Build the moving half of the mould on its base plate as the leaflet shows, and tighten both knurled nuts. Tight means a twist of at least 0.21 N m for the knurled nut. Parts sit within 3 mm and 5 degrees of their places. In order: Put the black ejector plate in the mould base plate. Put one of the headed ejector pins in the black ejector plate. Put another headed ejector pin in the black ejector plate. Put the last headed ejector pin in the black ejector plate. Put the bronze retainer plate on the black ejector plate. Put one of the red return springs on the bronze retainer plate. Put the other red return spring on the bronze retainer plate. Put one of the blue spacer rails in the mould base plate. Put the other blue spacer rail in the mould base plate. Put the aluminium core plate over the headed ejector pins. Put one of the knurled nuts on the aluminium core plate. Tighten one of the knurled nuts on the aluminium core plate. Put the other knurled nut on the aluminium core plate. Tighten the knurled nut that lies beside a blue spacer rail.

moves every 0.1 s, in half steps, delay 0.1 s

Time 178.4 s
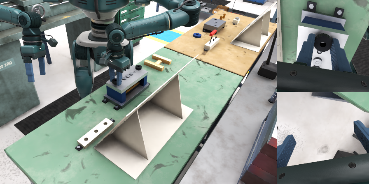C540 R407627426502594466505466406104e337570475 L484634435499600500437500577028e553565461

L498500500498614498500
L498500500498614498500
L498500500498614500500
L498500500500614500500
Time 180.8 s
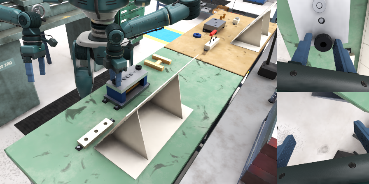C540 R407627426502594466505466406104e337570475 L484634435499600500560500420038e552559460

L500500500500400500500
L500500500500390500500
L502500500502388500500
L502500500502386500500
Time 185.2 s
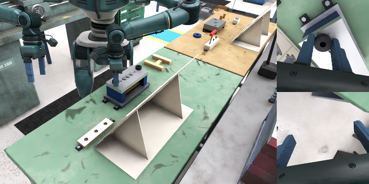C540 R407627426502594466505466406104e337570475 L484634435500600500508500600028e553564461

L498500500498612500500
L498500500498612500500e498486498
L498500502498612500500
L498500502498612500500
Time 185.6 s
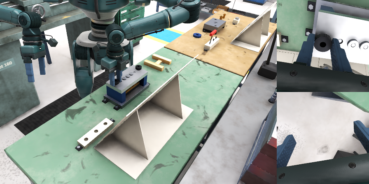C540 R407627426502594466505466406104e337570475 L484634435500600500579500561028e553562460

L498500502500612500500
L498500502500612500500
L498500502500612500500
L498500502500612500500
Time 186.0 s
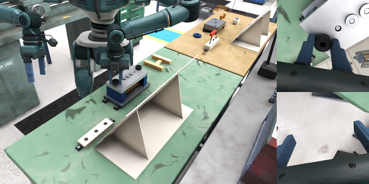C540 R407627426502594466505466406104e337570475 L484634435500600500598500483028e553561460

L498500502500612500500e496488497
L500500502500612500500
L500500502498588500500
L500500500498544500500
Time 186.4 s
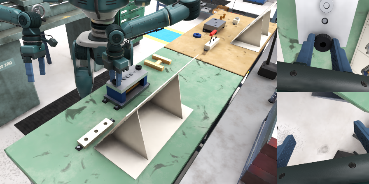C540 R407627426502594466505466406104e337570475 L484635435499600500559500419028e552560460

hold
hold
L500500500500498498515
L500500500500498498509
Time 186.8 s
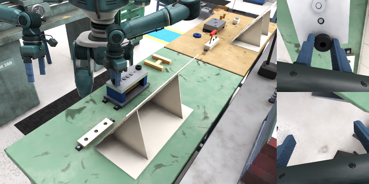C540 R407627426502594466505466406104e337570475 L484635435500600500555500416033e552560460

L500500500500500500500
hold
L500500500500492500500
L500500500500454500500
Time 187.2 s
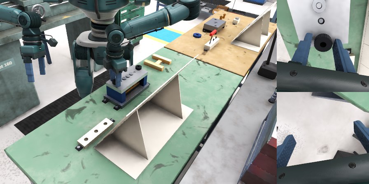C540 R407627426502594466505466406104e337570475 L484635435500600500556500417037e552560460

L500500500500412500500
L500500500500392500500
L500500500500388500500
L500500500500388500500
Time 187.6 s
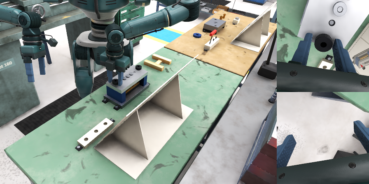C540 R407627426502594466505466406104e337570475 L484634435500600500597500476037e552561460

L500500500500388502500e500498500
L500500500500388502500
L500500500502388502500
L502500500502388500500
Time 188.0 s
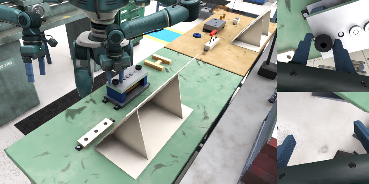C540 R407627426502594466505466406104e337570475 L483634435500600500583500555037e552562460

L500500500500388500500
L500500500500390500500
L500500500500390502500
L500500500500388502500
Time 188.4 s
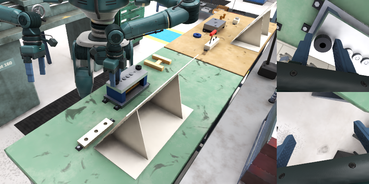C540 R407627426502594466505466406104e337570475 L484634435500600500516500599037e553564461

L500500502500388500500
L500500500502388500500e500500500
L500500500500388500500
L500500500500388500500
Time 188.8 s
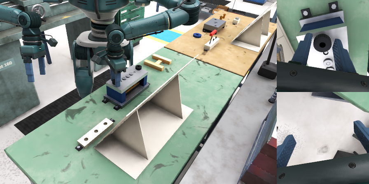C540 R407627426502594466505466406104e337570475 L484634435500600500437500578037e553565461

L500500500500388500500
L500500500500388500500
L500500500500388502500
L500500500500388502500
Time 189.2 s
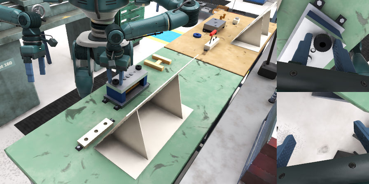C540 R407627426502594466505466406104e337570475 L484634435500600500400500506037e553567461

L500502500502390500500e500502500
L500500500502388500500
L500498500500388500500
L500500502500388500500
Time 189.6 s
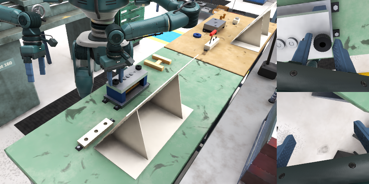C540 R407627426502594466505466406104e337570475 L484634435500600500429500430037e554568461

L500500500500396500478
L500502500500434500500
L500502500500476500500
hold
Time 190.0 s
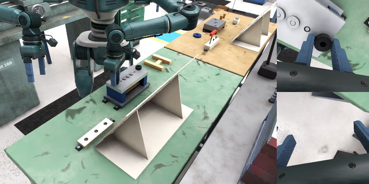C540 R407627426502594466505466406104e337570475 L484634435500600500471500404029e554570462

L500502500500508500500
L500502500500546500500
L500502500500588500500
L500502500500610500500
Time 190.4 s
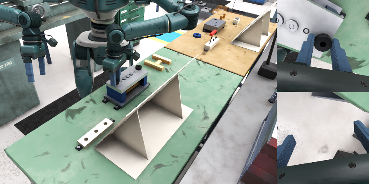C540 R407627426502594466505466406104e337570475 L484634435500600500442500419029e554570462

L500502500500614500500e500486498
L500502500500612500500
L500502500498612498500
L500500500498612500500
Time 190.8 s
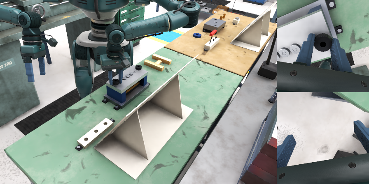C540 R407627426502594466505466406104e337570475 L484634435500600500401500489029e553567461

L500500500500612500500
L498500500500612500500
L498500500500610500500e495486495
L498500500498612500500
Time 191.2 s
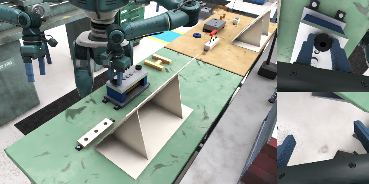C540 R407627426502594466505466406104e337570475 L484634435500600500425500566029e553565461

L498500500498612500500
L498500500498612500500
L498500500498612500500
L498500500498612500500
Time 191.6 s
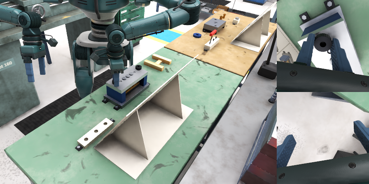C540 R407627426502594466505466406104e337570475 L484635435500600500498500600029e553564461

L498500500498612500500
L498500500498614500500e496488497
L498500502498612500500
L498500502498612500500
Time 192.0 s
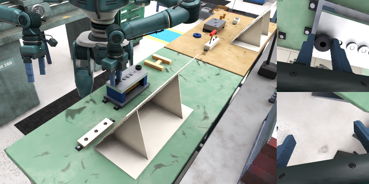C540 R407627426502594466505466406104e337570475 L484635435500600500572500569029e553562460

L498500502500612500500
L498500502500612500500
L498500502500612500500
L498500502500612500500
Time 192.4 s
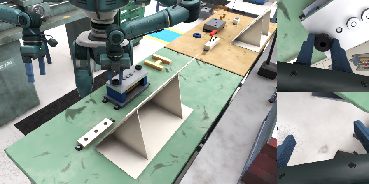C540 R407627426502594466505466406104e337570475 L484635435500600500600500493029e553561460

L498500502500612500500e496490497
L500500502498612500500
L500500502498604500500
L500500502500566498500
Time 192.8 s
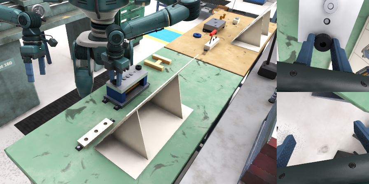C540 R407627426502594466505466406104e337570475 L484635435499600500563500423029e552560460

L500500502500524498500
L500500500500504500500
hold
hold
L500500500500500500514
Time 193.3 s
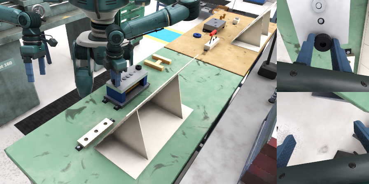C540 R407627426502594466505466406104e337570475 L484635435500600500554500416029e552560460

L500500500500500500509
hold
L500500500
L500500500500492500500
